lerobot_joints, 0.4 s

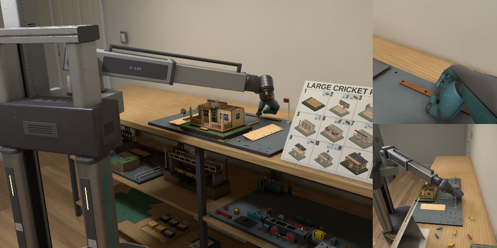R joints 56 78 284 44 -63 -40, 612 -566 28, 17 40 -90, 93 -38 0, 4, tips 18 31 104, 18 64 105, 6 36 86, -9 31 78, -18 33 70. Torso joints 715. Base. Camera -1291 -1068 550, 87 41 -27, 41 -91 -5
{"j1.pos": 55.6, "j2.pos": 77.7, "j3.pos": 284.3, "j4.pos": 44.4, "j5.pos": -62.8, "j6.pos": -40.4, "grip.pos": 4, "thumb_x.pos": 17.9, "thumb_y.pos": 31.1, "thumb_z.pos": 104.3, "index_x.pos": 18.4, "index_y.pos": 63.9, "index_z.pos": 104.7, "middle_x.pos": 6.1, "middle_y.pos": 36.0, "middle_z.pos": 86.4, "ring_x.pos": -8.5, "ring_y.pos": 31.0, "ring_z.pos": 78.4, "little_x.pos": -18.3, "little_y.pos": 32.7, "little_z.pos": 70.0, "t1.pos": 715.0, "forward.pos": 0.0, "left.pos": 0.0, "turn_left.pos": 0.0}

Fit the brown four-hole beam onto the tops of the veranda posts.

{"j1.pos": 55.5, "j2.pos": 77.0, "j3.pos": 284.8, "j4.pos": 44.2, "j5.pos": -62.3, "j6.pos": -40.6, "grip.pos": 4, "thumb_x.pos": 17.9, "thumb_y.pos": 30.9, "thumb_z.pos": 104.4, "index_x.pos": 18.5, "index_y.pos": 64.6, "index_z.pos": 105.4, "middle_x.pos": 6.0, "middle_y.pos": 35.3, "middle_z.pos": 85.9, "ring_x.pos": -8.6, "ring_y.pos": 30.9, "ring_z.pos": 78.2, "little_x.pos": -17.9, "little_y.pos": 33.0, "little_z.pos": 69.8, "t1.pos": 715.0, "forward.pos": 0.2, "left.pos": 0.0, "turn_left.pos": 0.0}
